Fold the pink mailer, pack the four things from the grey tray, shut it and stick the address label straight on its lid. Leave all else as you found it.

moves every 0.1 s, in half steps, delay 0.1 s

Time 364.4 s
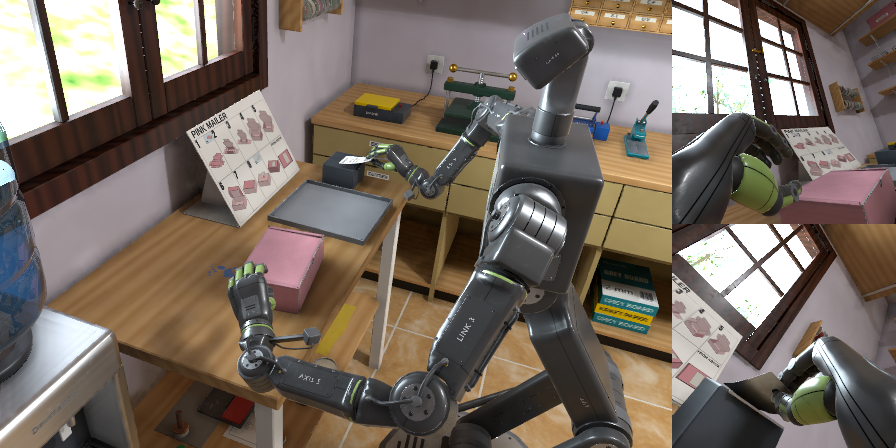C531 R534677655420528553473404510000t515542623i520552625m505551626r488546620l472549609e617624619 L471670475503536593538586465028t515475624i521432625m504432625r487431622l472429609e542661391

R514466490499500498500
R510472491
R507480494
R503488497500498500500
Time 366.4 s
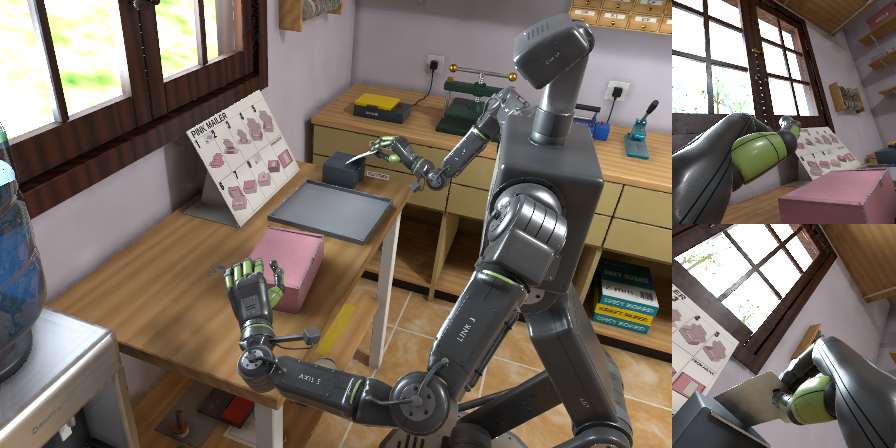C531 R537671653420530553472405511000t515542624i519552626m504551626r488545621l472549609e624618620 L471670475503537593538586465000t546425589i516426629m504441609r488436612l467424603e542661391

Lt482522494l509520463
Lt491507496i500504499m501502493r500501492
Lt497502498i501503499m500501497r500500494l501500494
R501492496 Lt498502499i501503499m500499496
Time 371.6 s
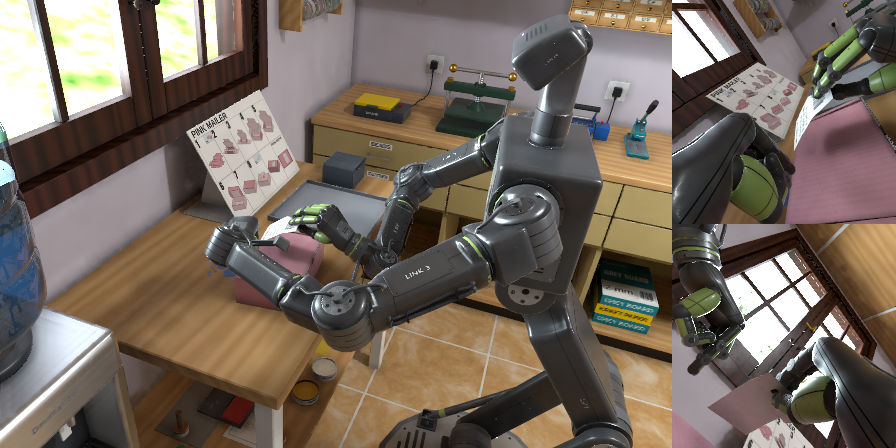C531 R483663524413517546474404488000t515541624i522551625m506551625r489544621l472549609e559658574 L461673507507589545506545411000t521456580i517453624m506456574r490460566l478461560e512638414

hold
R502502501498500501500
R502506501496500501500
R502510501494500502500e496500495
R501512504494500502500
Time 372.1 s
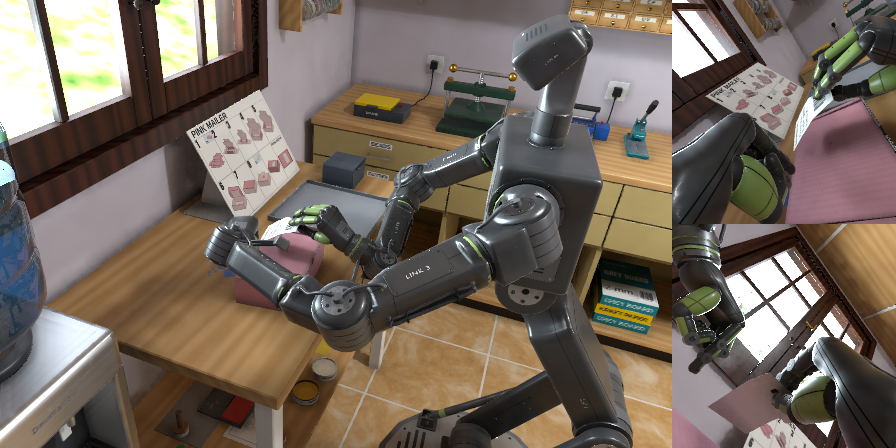C531 R483664524413518546475404489000t515541624i522551625m507551625r489544621l472549609e559659574 L461673507507589545506545411000t521456580i517453624m506456574r490460566l478461560e512638414

R499512504494500502500
R499512504492498502500t503520491i498486493
R499512502492498502500
R499512504494500502500
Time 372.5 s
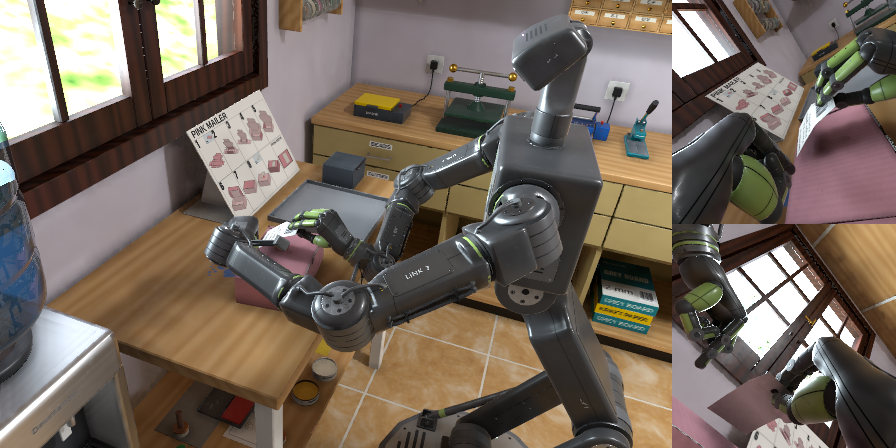C531 R483667525412519545476403493000t515541624i524550625m507551625r489544621l472549609e559659573 L461673507507589545506545411000t521456580i517453624m506456574r490460566l478461560e512638414

R501510504494500502500i494490495m498488493
R502506501
R502502501498500501500
Rt505521491i497487494m503491495
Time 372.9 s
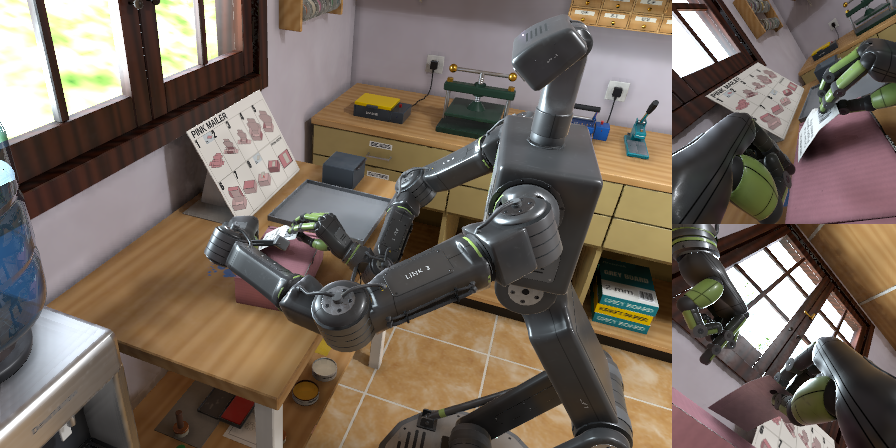C531 R482670525412519544477403497000t514540624i523550625m502550625r489544621l472549609e560661572 L461673507507589545506545411000t521456580i517453624m506456574r490460566l478461560e512638414

hold
hold
R504500501500498500500 L503498510
R506506500502498499500 L502498520
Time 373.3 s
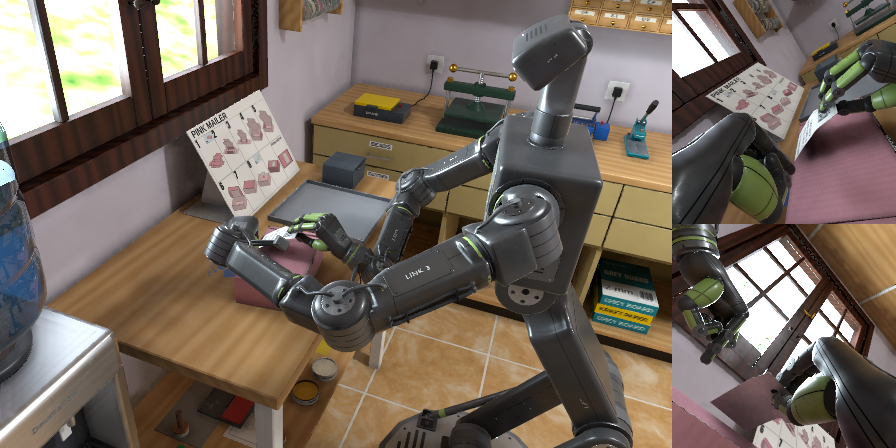C531 R482670525412520544477403497000t515541624i522551625m505550625r489544620l472549609e560661572 L461673507507589545506545411000t521456580i517453624m506456574r490460566l478461560e512638414

R506510500502498499500 L506498534
R506512500502498499500 L510498541
R510514499 L514498548
R512514499 L513500550
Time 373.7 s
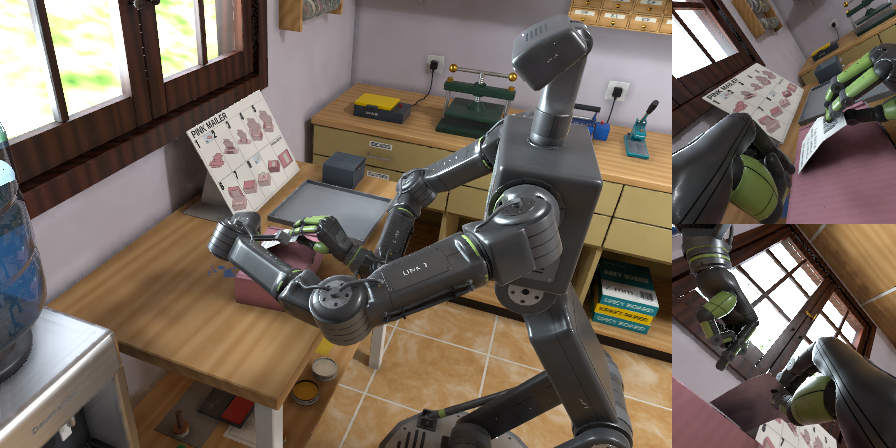C531 R483672525412520542477403496000t516541624i522551625m505550625r489544620l472549609e561661572 L462673513508589545506545411000t521456580i517453624m506456574r490460566l478461560e510638419

R512514499 L515504550
R510514499 L515508546
R508510500 L513514536
R506506498 L509520524
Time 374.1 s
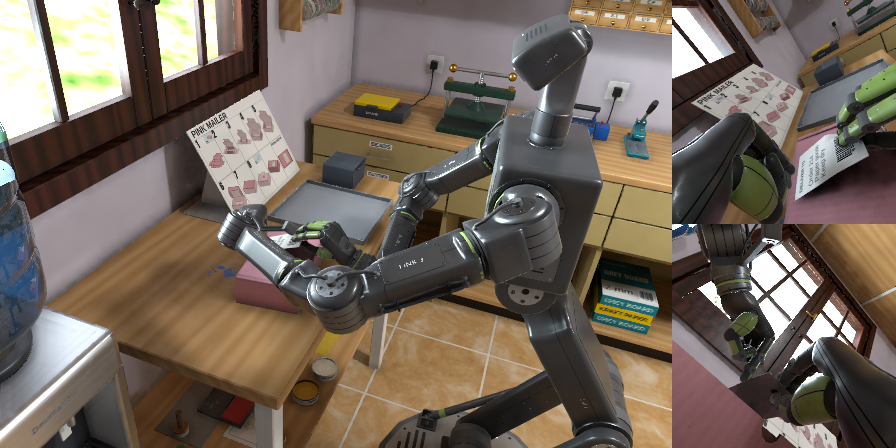C531 R485676525411519542477403496000t516541624i522551625m505550625r489544620l472549609e562663571 L464674524508589545506545411000t521456580i517453624m506456574r490460566l478461560e509639425

L508522512
L506524505
L502522501
L504520499
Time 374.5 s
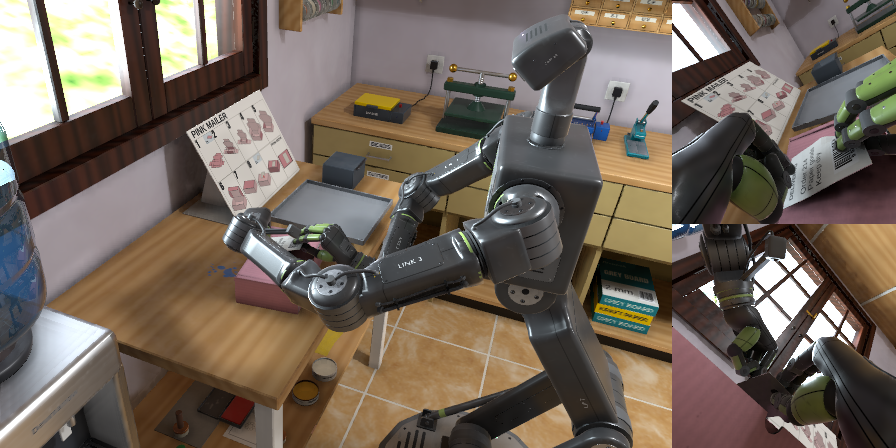C531 R486677524411519542477403496000t516541624i522551625m505550625r489544620l472549609e563664571 L465679527507589545506544411000t521456580i517453624m506456574r490460566l478461560e510641428

L504514499
L502508499
hold
hold
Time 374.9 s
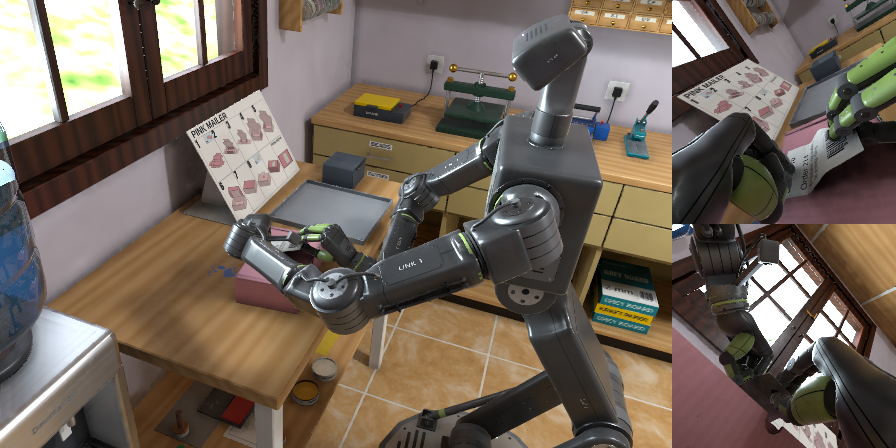C531 R485677524412520542476403496000t516541624i522551625m505550625r489544620l472549609e563664571 L466683527508589545506545411000t521456580i517453624m506456574r490460566l478461560e511643429

R502496501t503516494i498490496m500493496
R504494501t501505499i499496499m500497499 Li500498501
R508492498t500499500i500501500m500501500r500501500l500501500
R513490496t500497500i501504500m500503500r500504500l500504500
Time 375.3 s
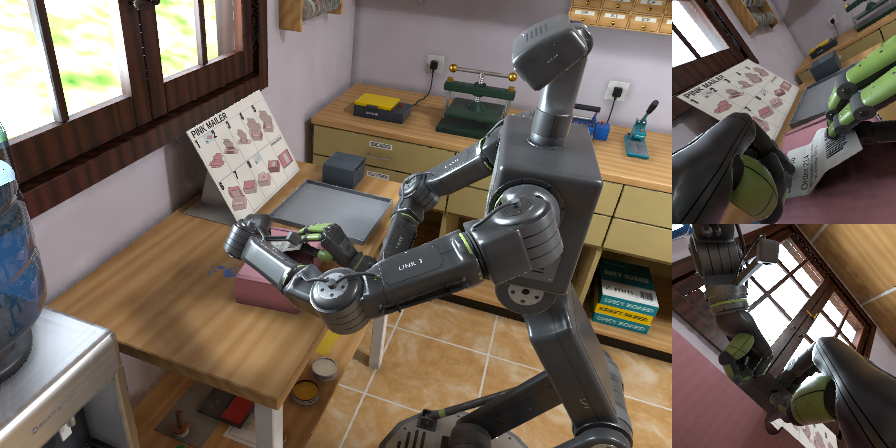C531 R486677524411520542476403496000t516540624i521551625m506550625r489544620l472549609e563664571 L466683527508589545506545411000t521456580i517453624m506456574r490460566l478461560e511643429

R524490495t500496499i501506500m500505500r500506500l499505500 Li499498501
R534492494t499494499i500509500m500510500r500515502l500512500e523518506
R541492492t499495499m499508500r499511501e535528504
R547490490t498497499r499508500l500507500e538528503
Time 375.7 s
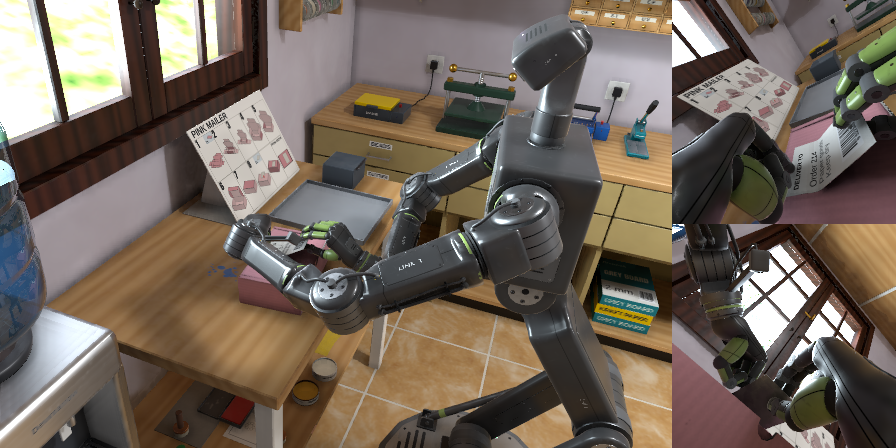C531 R490675523412520542476403496010t516532625i522557625m506556625r489552621l472556609e565665572 L466683527508589545506545411000t521456580i517452625m506456574r490460566l478461560e511643429

R548490494m499502500r499504500l500504500e541526505
R546490499l500502500e540522507
R537488504
R526488505r500501500
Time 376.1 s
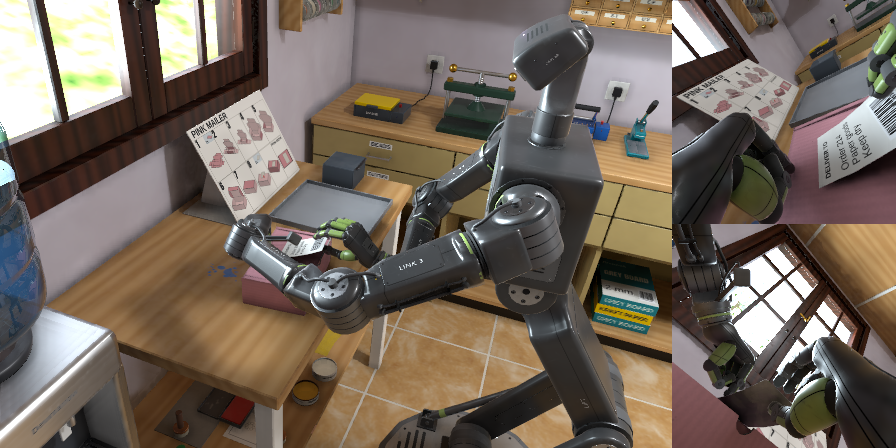C531 R499674522412520542476403496017t515529624i522561625m504561625r487561621l473564609e574671574 L466683527507589545506545411000t521456580i517452625m506456574r490460566l478461560e511643429

R516494504t500501500
Li500499500
Rt500501501
Rt500501501
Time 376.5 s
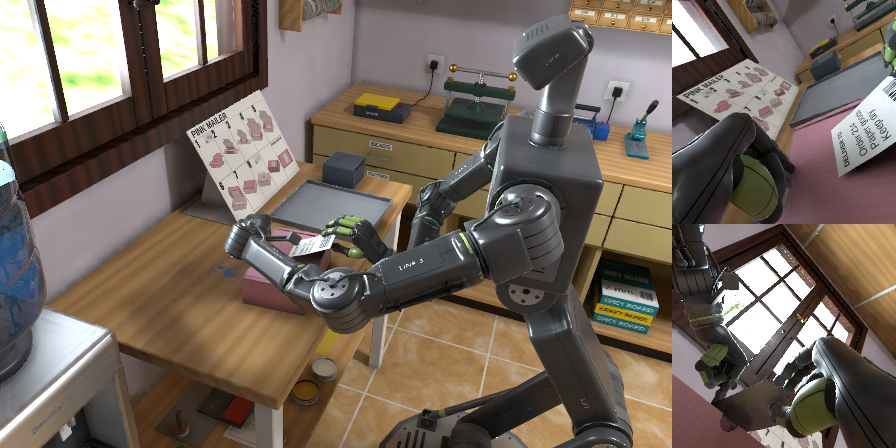C531 R503672523411520542476403496016t515530624i522561625m504561625r487562622l473564609e576671575 L466683527508589545506545411000t521456580i517452625m506456574r490460566l478461560e511643429

Rt500501501 Li499497501
hold
Rt500501500
R501498498 Li500499500
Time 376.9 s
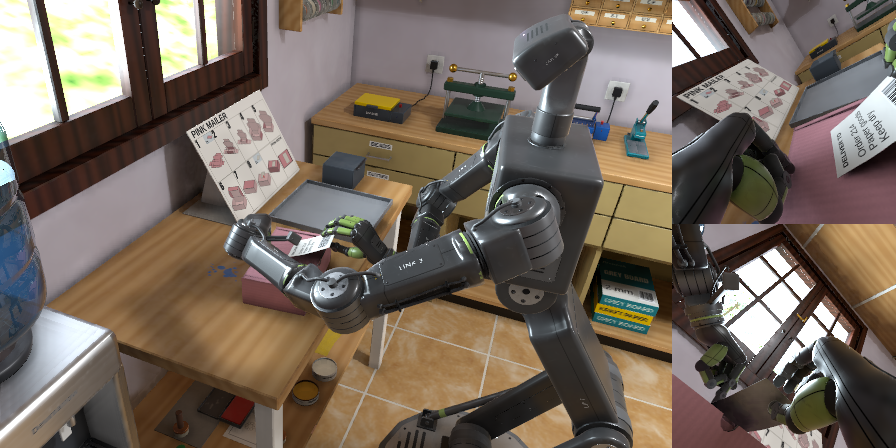C531 R503672523411519542477403496015t515531625i522561625m504561625r487562622l473564609e576671575 L466683527508589545506545411000t521456580i517452625m506456574r490460566l478461560e511643429

hold
hold
Li499498501
Li499498500
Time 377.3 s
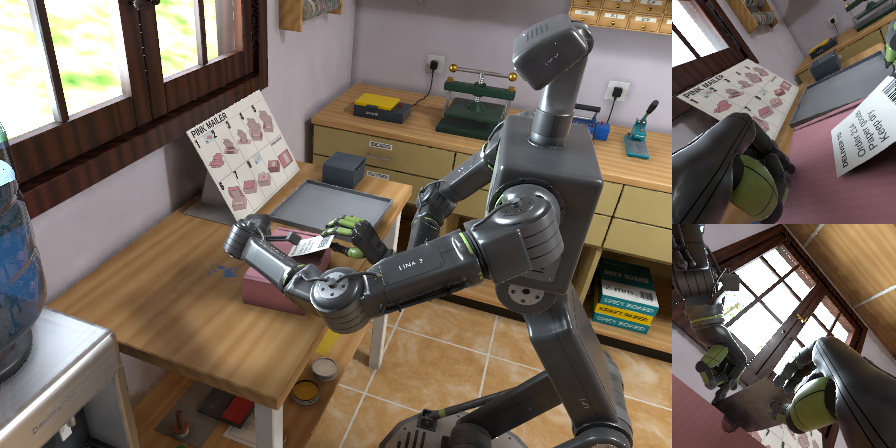C531 R503672523411519542477403496015t515531625i522561625m504561625r487562622l473564609e575671575 L466683527508589545506545411000t521456580i517453624m506456574r490460566l478461560e511643429

R500496500t501500499
R496492501
R494486502
R492480502
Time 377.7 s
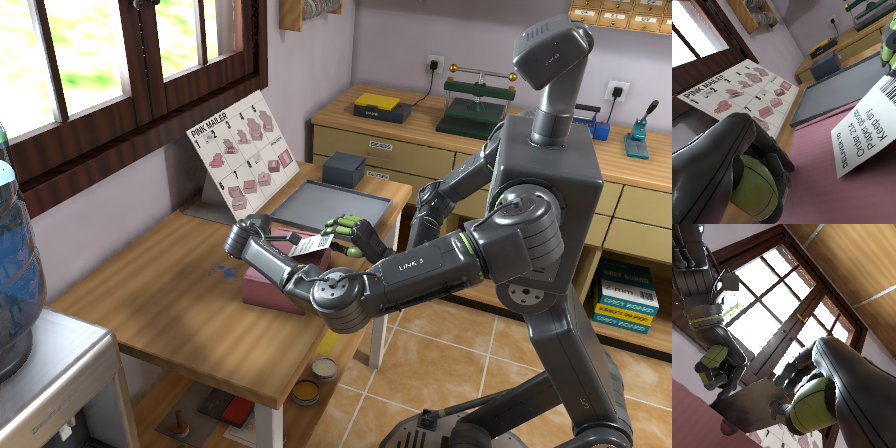C531 R502671523412519542477403496015t515531624i522561625m504561625r487562622l473564609e575671575 L466683527507589545506545411000t521456580i517450624m506456574r490460566l478461560e511643429

R492480500 Li500501500
R492482502
R494486502 Li500502500
Rt500500501
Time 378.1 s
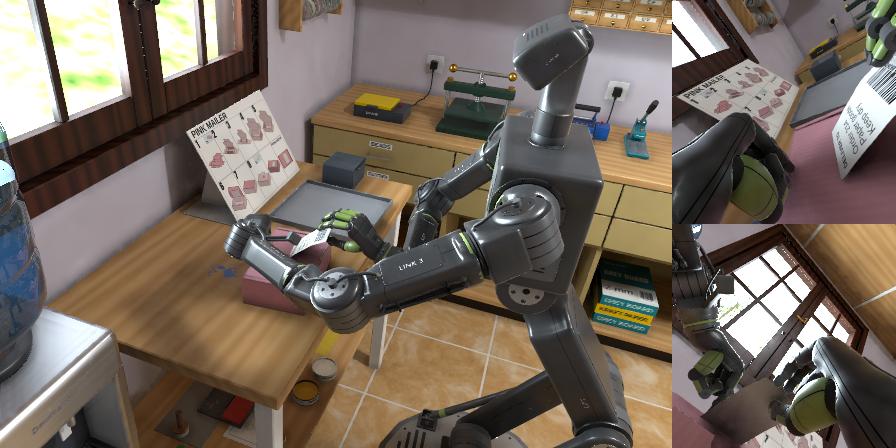C531 R500668523411519542477403496015t515531624i522561625m504561625r487562622l473564609e574670575 L466683527507589545506545411000t521456580i517451625m506456574r490460566l478461560e511643429

R502496499 Li500502499
Li500501500
Rt499500500 Li500501500
Li500502499
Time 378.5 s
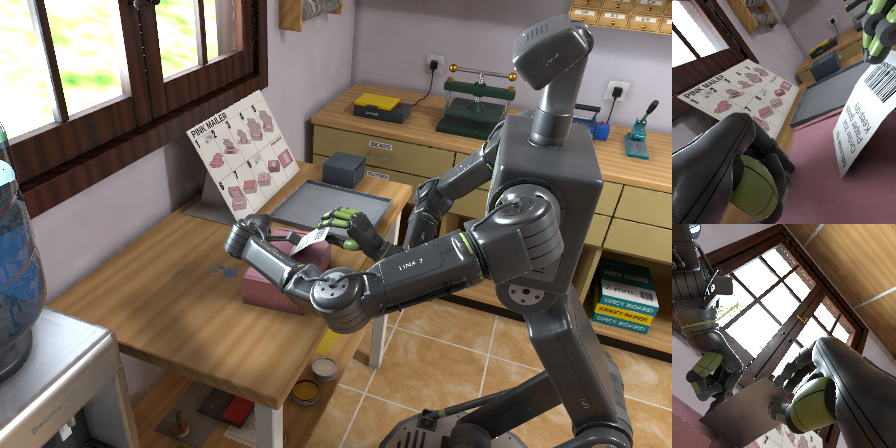C531 R500667523411519542477403496015t515531625i522561625m504561625r487562622l473564609e574670576 L466683527507589545506545411000t521456580i517452625m506456574r490460566l478461560e511643429

hold
R502496501 L502496499
R501490502 L500488500
R494486502 L498476501
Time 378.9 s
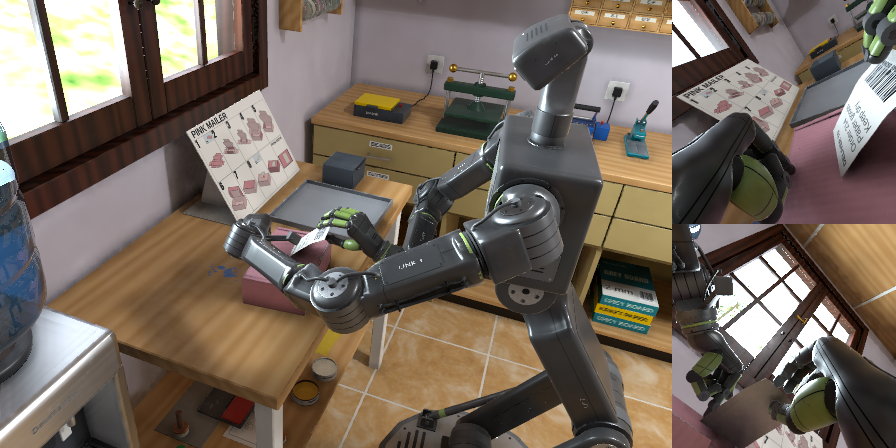C531 R500667523411520542476403496015t515531625i522561625m504561625r487562622l473564609e574670576 L465682527507589545506545411000t521456580i518455624m506456574r490460566l478461560e511643429

R485484500 L498464501i500499500
R475486499 L499462502i499497501
R465490502 L499466504
R459496502 L501472504i500498501
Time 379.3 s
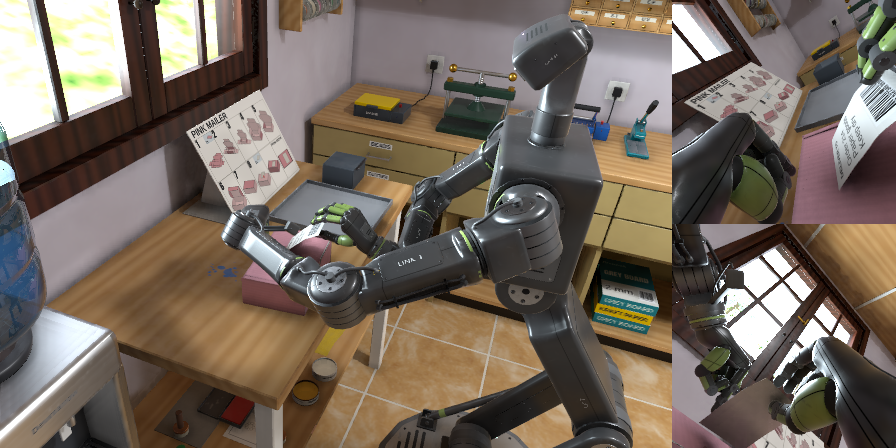C531 R495664523411519542477403496015t515531625i522561625m504561625r487562622l473564609e572669575 L464676528507589545506545411000t521457580i518455624m506456574r490460566l478461560e509640429

R457500502t501500499 L501482504
R465504502e481490491 L501490502i500498501
R476508503t501500500 L502494501
R488512503 L507496502
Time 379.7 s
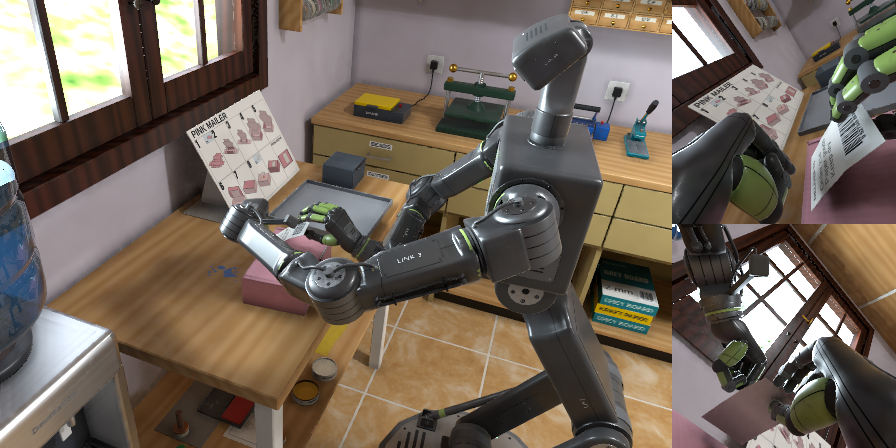C531 R487665524412519542477403496015t515531624i522561625m504561625r487562622l473564609e568667573 L464673528507589545506545411000t521456580i518453624m506456574r490460566l478461560e509638429

R499514502 L507498502
R504514501499500498500 L509502502
R508512498498500494500 L511504501
R510512497498500492500 L515506500
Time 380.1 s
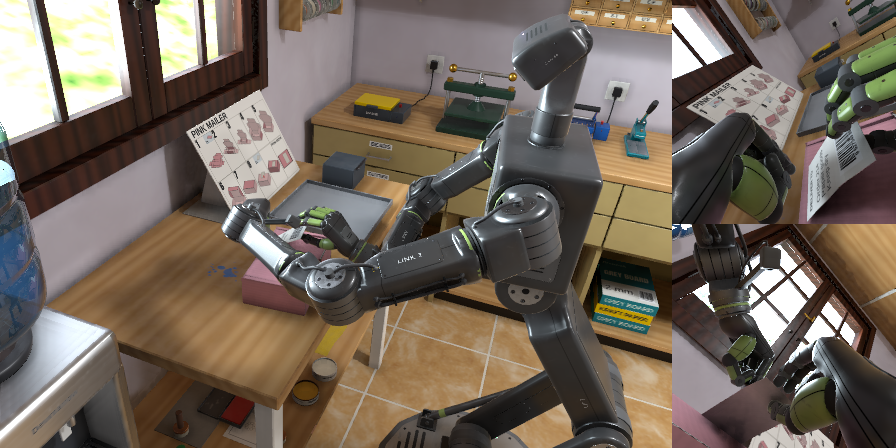C531 R486668524412521542476403496015t516531624i522561625m504561625r487562622l473564609e568667573 L465673529507589545506545411000t521456580i518453624m506456574r490460566l478461560e509638429

R512514499500500492500t499500500 L516506497
R508512500499500490500 L518510497
R504508501497500490500 L518514497
R502504501498500494500 L518518497
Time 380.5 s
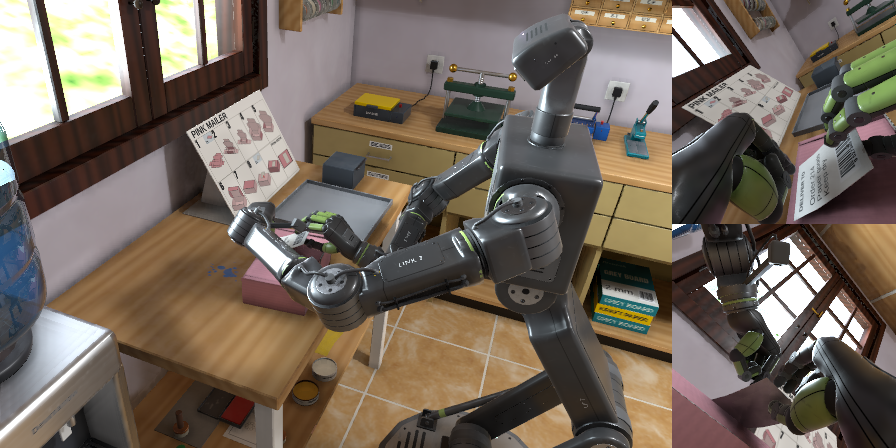C531 R487672524413527542469405497015t515531624i522561625m504561625r487562622l473564609e570669573 L468676528507589545506545411000t521456580i518453624m506456574r490460566l478461560e509639427

L518520497
R500500500 L514520498
L510520499
R501498502 L506516500
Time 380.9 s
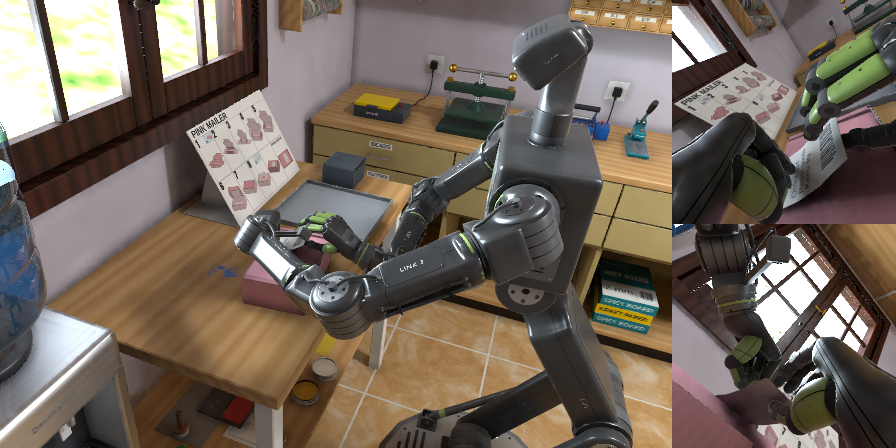C531 R487673524414529542467406497015t515531624i522561625m504561625r487562622l473564609e570669573 L471680528507589545506545411000t521456580i518453624m506456574r490460566l478461560e511642425

L502510501
L502504499
L502502499
Rt501500500 Li499499500
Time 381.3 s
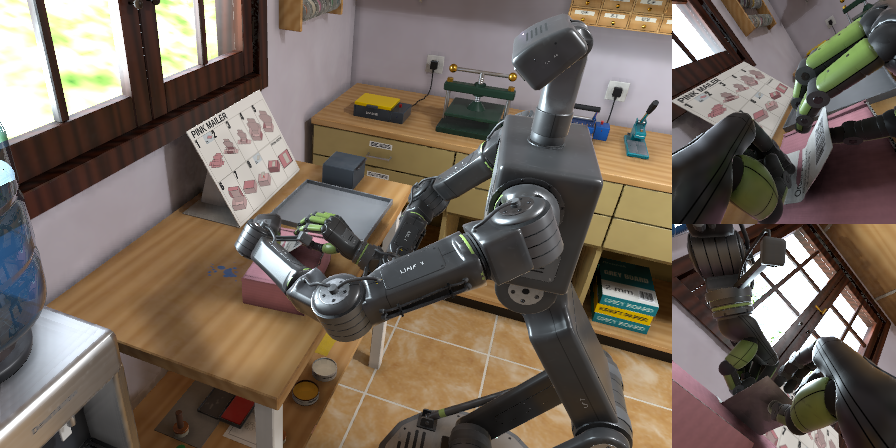C531 R487673524414529542467406497015t515531624i522561625m504561625r487562622l473564609e570669573 L471683528507589545506545411000t521456580i518453624m506456574r490460566l478461560e511643425

R502498499
hold
Rt500488500i499512500m500512500r500510500l500510500 Li499497501
Rt500480499i499516500m500513500r500516500l500512500 L502504499
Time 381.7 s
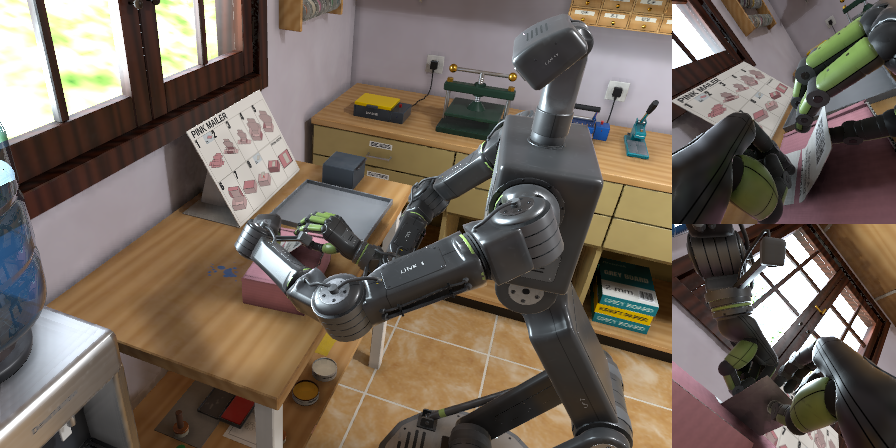C531 R487673524414529542467406497016t515530624i521561625m504562625r487562622l473564609e570669573 L471683528507589545506545411000t521456580i517454624m506456574r490460566l478461560e511643425

Rt500479499m500513500l500512500 L502506499
Rt499485499i500506500l500507500 L501510502
L501510502
hold
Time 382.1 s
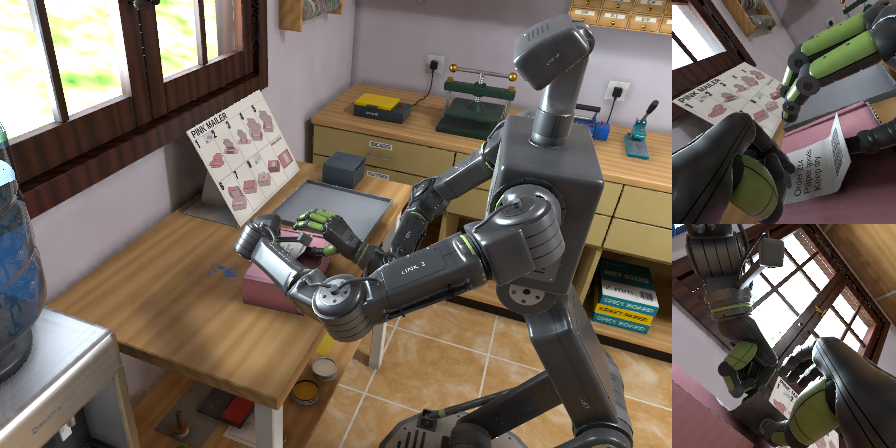C531 R487672523414529542467406497054t516508624i521576625m504577625r487577622l473578609e570669573 L471683528507589546506545411000t521456580i517452624m506456574r490460566l478461560e511644426

Rt499500500
Rt499502501
Rt499504501
Rt499505501
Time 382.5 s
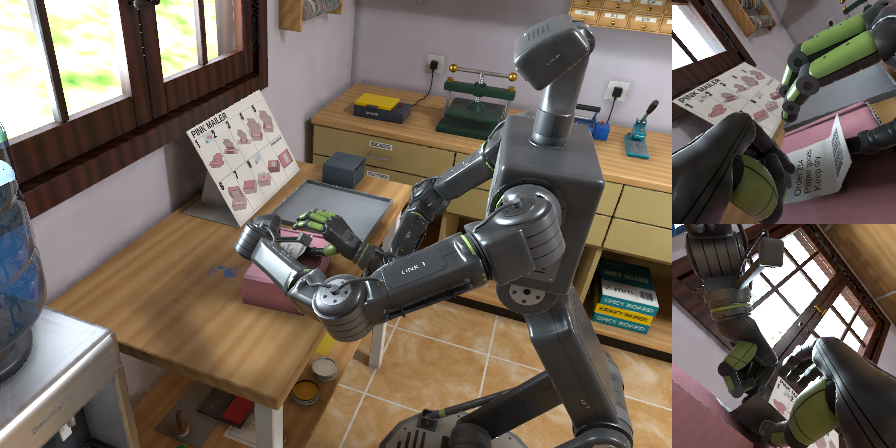C531 R487672524414529542467406497054t515508624i521577625m504577625r487578622l473579609e570669573 L471683527507589546506545411000t521456580i517452625m506456574r490460566l478461560e511644426

R501498502t499505500
Rt498505500
Rt498505500
Rt498505500
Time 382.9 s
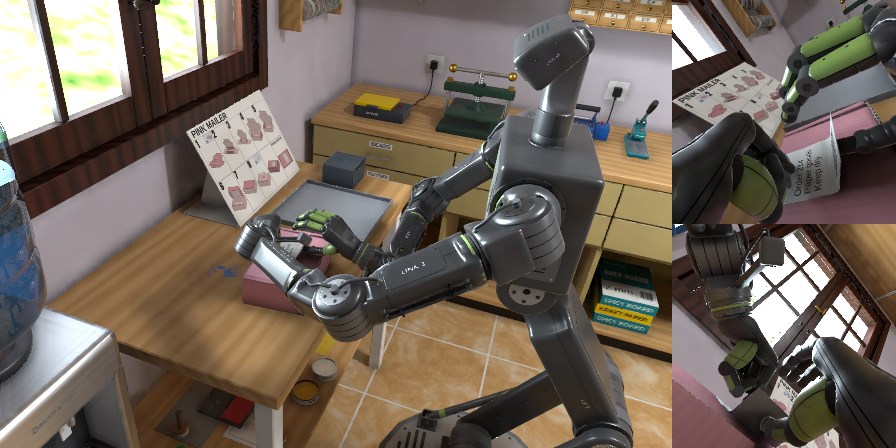C531 R487673524414529542467406497050t516512625i521577625m504577625r487578622l473579609e570669573 L471683528508589546506545411000t521456580i517452624m506456574r490460566l478461560e511644426

R504496501t498505500 L501514502
R506494500t498506499
R509494502
R511494501t498507499
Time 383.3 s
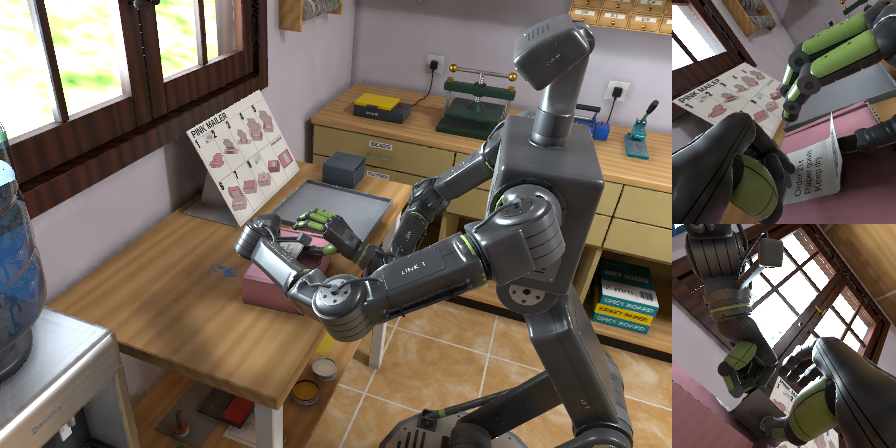C531 R488672524414529542467406497050t515512625i521577625m504577625r487578622l473579609e570669573 L471683528508589546506545411000t521456580i517453624m506456574r490460566l478461560e511644426

R511494501t498508499
R511494501t497509499 Li499497501
R509500502499500498500t500502500
R508502500t501498500
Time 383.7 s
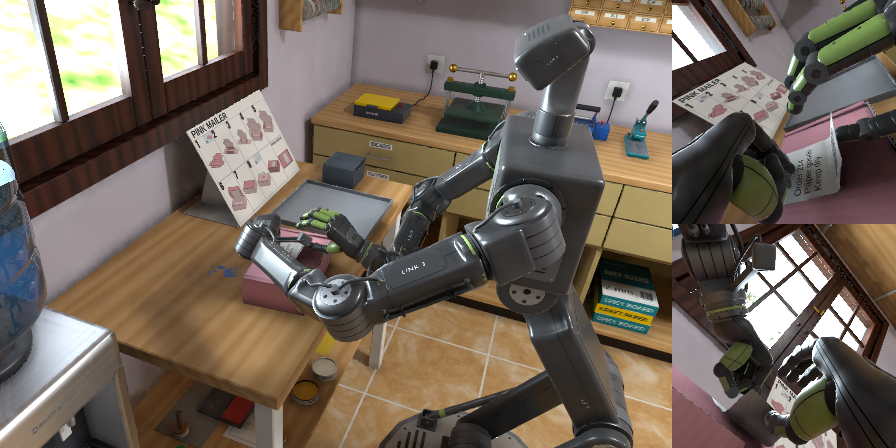C531 R489672524414529542467405497043t513519624i521577625m504577625r487578622l473579609e571669574 L471683528507589546506545411000t521456580i517452625m506456574r490460566l478461560e511644426

R508502498
R508500498
hold
hold
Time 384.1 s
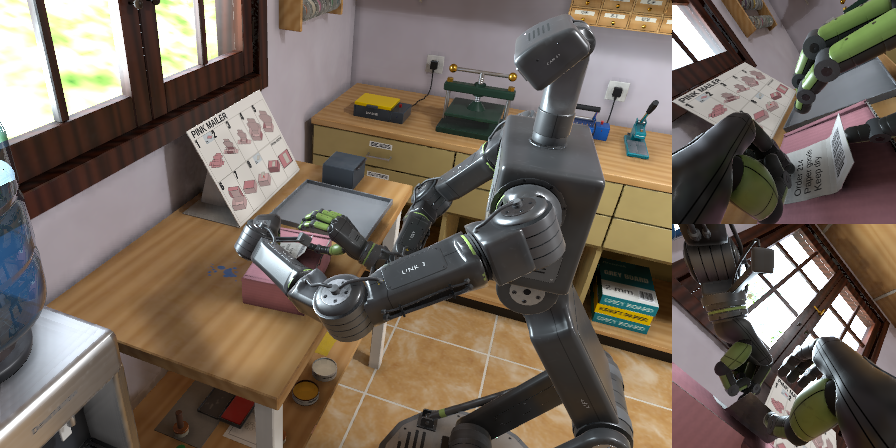C531 R491672523414529542467406497045t514517624i521577625m504577625r487578622l473579609e571669574 L471683528507589546506545411000t521456580i517452625m506456574r490460566l478461560e511644426

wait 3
R499500504
hold
hold
R501498502
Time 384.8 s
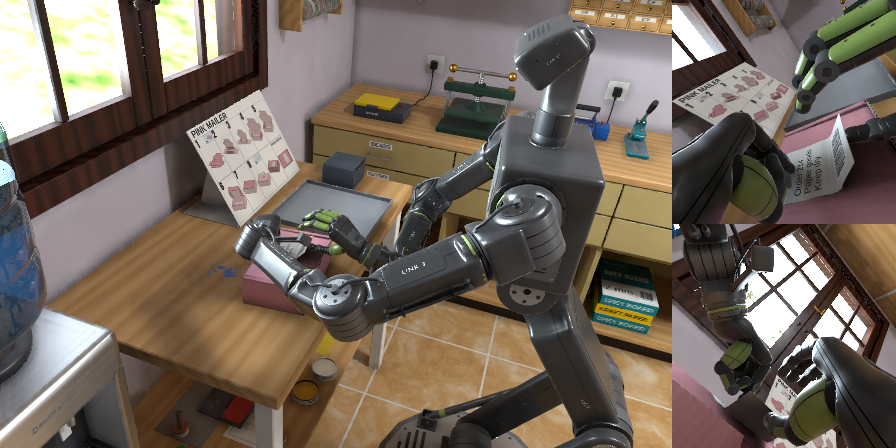C531 R491672523414529542467406497045t514517624i521577625m504577625r487578622l473579609e571669574 L471683528507589546506545411000t521456580i517452625m506456574r490460566l478461560e511644426

hold
hold
R502498501
R507498502
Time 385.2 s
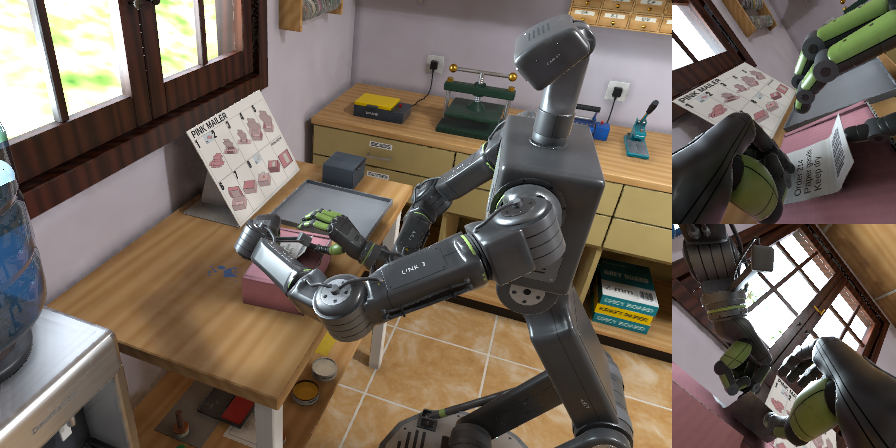C531 R491672523414529542467406497045t514517624i521577625m504577625r487578622l473579609e571669574 L471683528507589546506545411000t521456580i517452625m506456574r490460566l478461560e511644426

R512498499
R516498497e498500501
R522498496
R524496497
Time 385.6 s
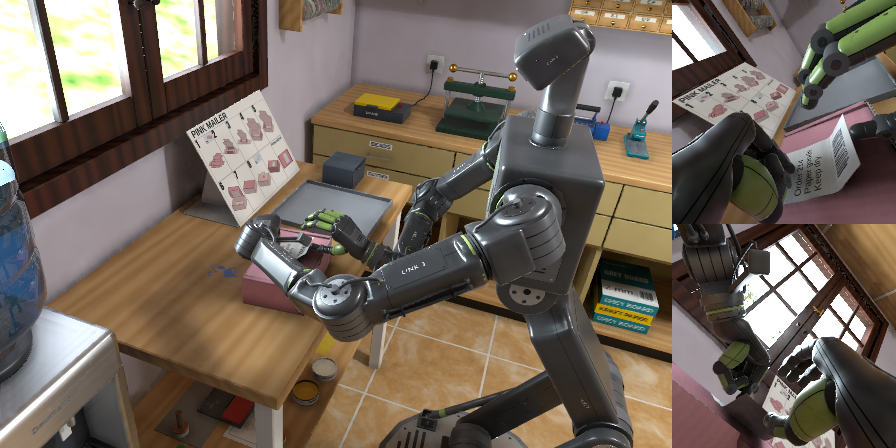C531 R493672523414529542467406497045t514517624i521577625m504577625r487578622l473579609e572669574 L471683528507589546506545411000t521456580i517452625m506456574r490460566l478461560e511644426

R534492501
R543488504
R542486509 L502506501
R537486514 L504496501
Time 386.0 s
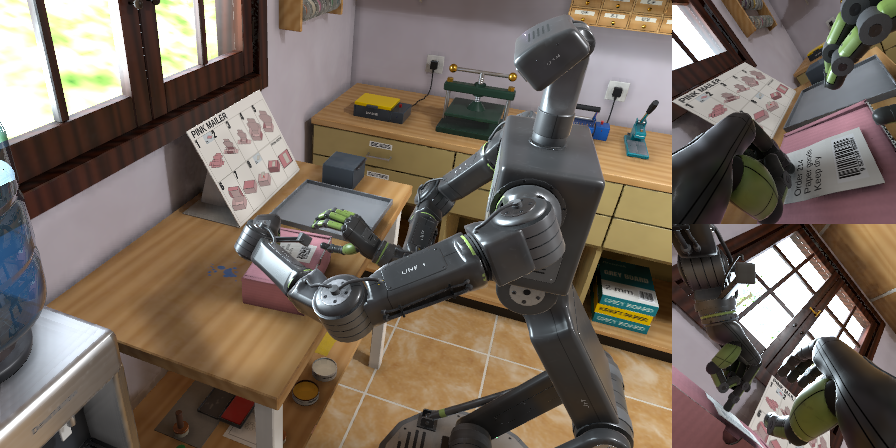C531 R500670523414529542467406497045t514517624i521577625m504577625r487578622l473579609e575670576 L471683528507589546506545411000t521456580i517452625m506456574r490460566l478461560e511644426

R533486522 L508484500
R532486530e518488532 L514474498
R535484542 L527474494i500501500
R536484552 L536484494i500502499
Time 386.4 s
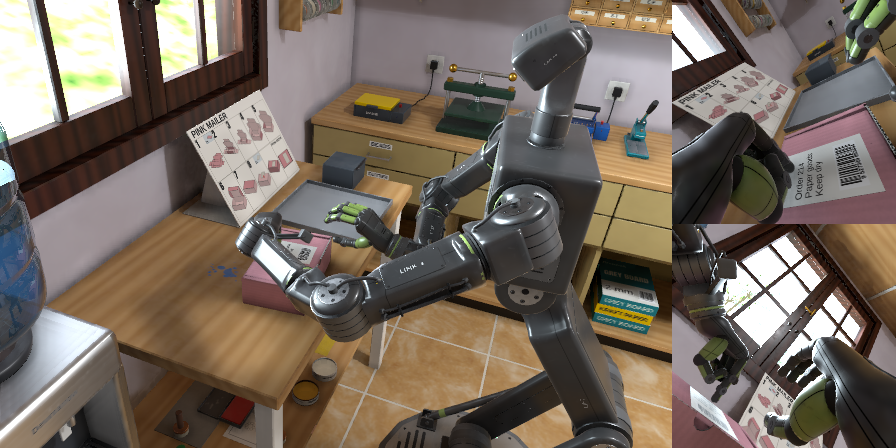C531 R507668527414530542466406498045t514517624i521577625m504577625r487578622l473579609e579670581 L472680527508589545506544411000t521456580i517450625m506456574r490460566l478461560e511642424

R537486564e536472558 L535496492
R538488572 L531504493
R536488579 L521512494i500501500
R532488582 L513516496i500502500
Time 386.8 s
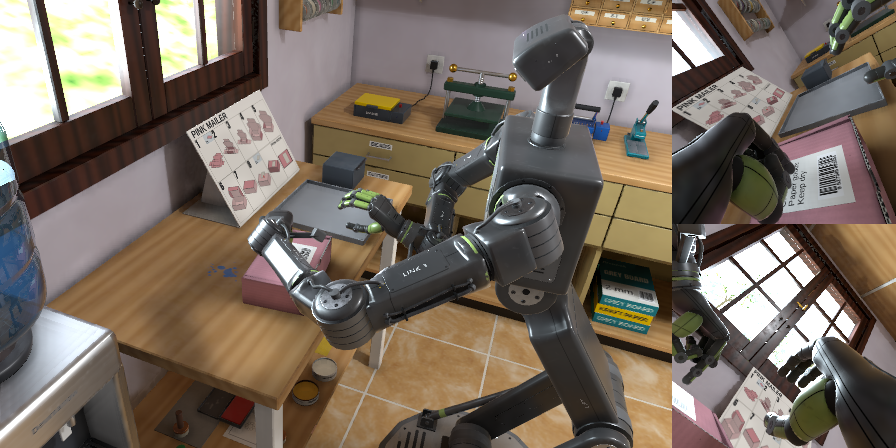C531 R514665541414529542467406498045t514517624i521577625m504577625r487578622l473579609e587664594 L479679526507589545506545411000t521456580i517452624m506456574r490460566l478461560e512641418

R526490574e545450554 L506516498i500501500
R519494557 L504514499i500499500
R510496533 L501510498
L501508498
